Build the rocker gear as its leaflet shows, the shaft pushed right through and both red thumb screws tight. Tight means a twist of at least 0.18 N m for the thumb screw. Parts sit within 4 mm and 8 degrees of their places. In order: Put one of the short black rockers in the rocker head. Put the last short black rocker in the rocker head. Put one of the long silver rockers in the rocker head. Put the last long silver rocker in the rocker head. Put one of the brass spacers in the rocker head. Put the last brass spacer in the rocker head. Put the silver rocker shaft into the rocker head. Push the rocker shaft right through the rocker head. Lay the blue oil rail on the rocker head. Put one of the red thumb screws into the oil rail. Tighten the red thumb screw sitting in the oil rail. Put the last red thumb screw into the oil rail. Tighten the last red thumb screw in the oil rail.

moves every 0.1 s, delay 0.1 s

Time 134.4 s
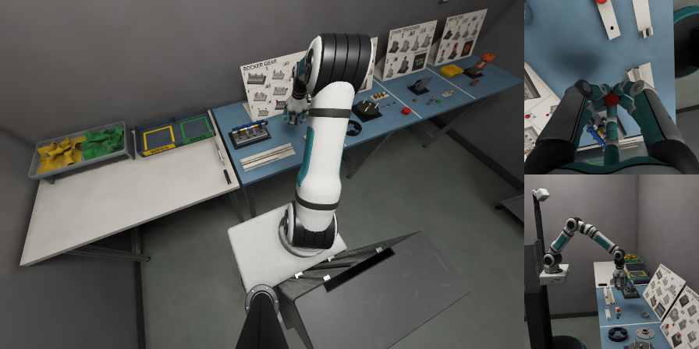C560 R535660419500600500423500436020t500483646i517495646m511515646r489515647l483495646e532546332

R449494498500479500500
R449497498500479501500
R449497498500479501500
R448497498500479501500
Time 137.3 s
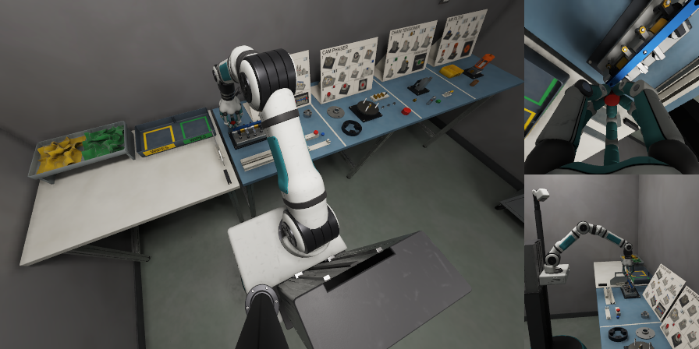C560 R460661417500600500519500402020t500483646i517495646m511515646r489515647l483495646e501554335

R501503500
R501503500
R501503499
R501503499
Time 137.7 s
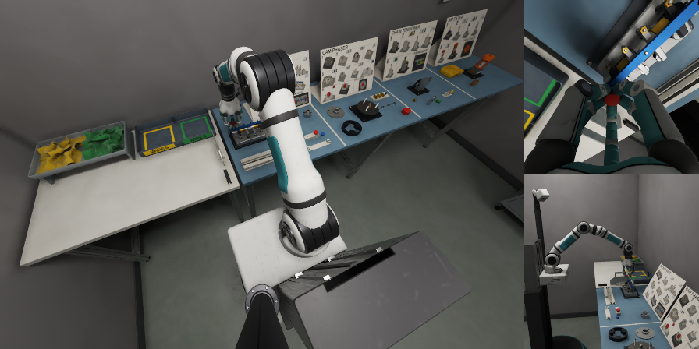C560 R460662417500600500519500402020t500483646i517495646m511515646r489515647l483495646e501555335

R501503499
R502502500
R502502500
hold
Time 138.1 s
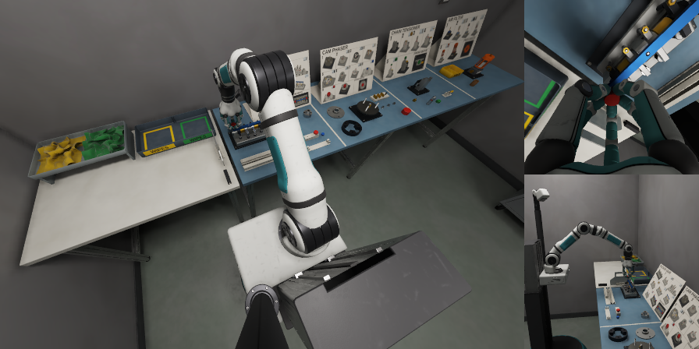C560 R460664417500600500519500402020t500483646i517495646m511515646r489515647l483495646e500555336

R501499499i480508487m486483486
hold
hold
R501500499
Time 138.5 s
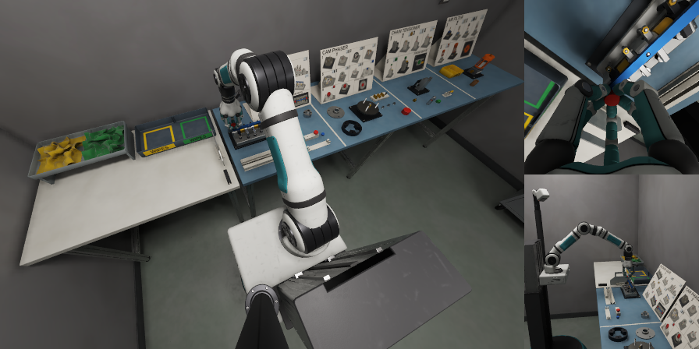C560 R460664417500600500519500402020t500483646i517495646m511515646r489515647l483495646e500555336

R501501499
R501503499
R502505499
R502505499
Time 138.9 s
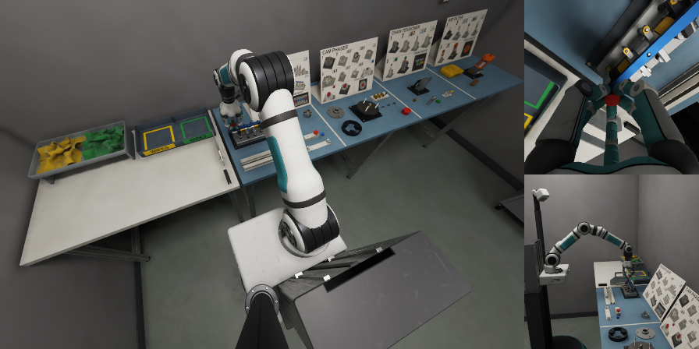C560 R460665417500600500519500402020t500483646i517495646m511515646r489515647l483495646e500556336

R502504499500502500500
R502503499500511500500
R501501499500523500500
R501499498500537500500
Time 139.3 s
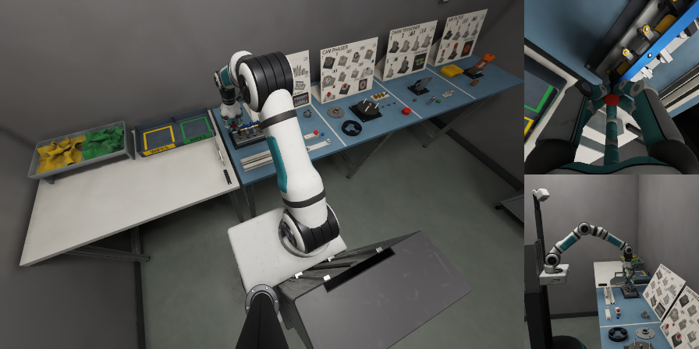C560 R460667417500600500508500400020t500483647i517495646m511515646r489515647l483495646e500556336

R501499498500548500500
R501499498500552500500
R501499498500553500500
R501499499500553500500
